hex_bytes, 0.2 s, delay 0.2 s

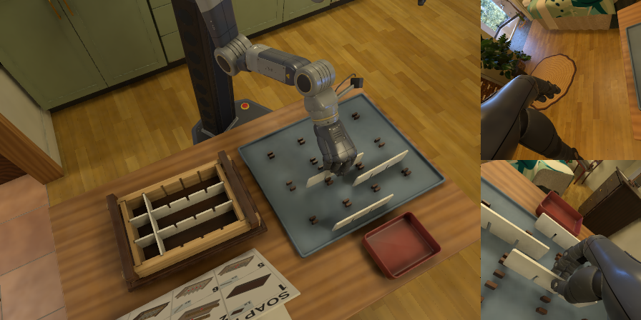R 209 693 387, 4 100 -8, 44 -9 -89, 0, tips 15 41 124, 24 55 125, 6 55 125, -10 40 61, -21 40 55. L 393 493 788, 0 100 0, -83 0 55, 96, tips 15 12 123, 21 -106 124, 4 -106 125, -13 -107 122, -28 -104 102. Base. Camera 759, -4 86 51, 100 5 0

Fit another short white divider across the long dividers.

7A581464E7FB7EE8E3FFF8008008008008008008008008008018067EC7FC80A7F3800800800800800800000800800800800800800800800800800800800800800800800800800
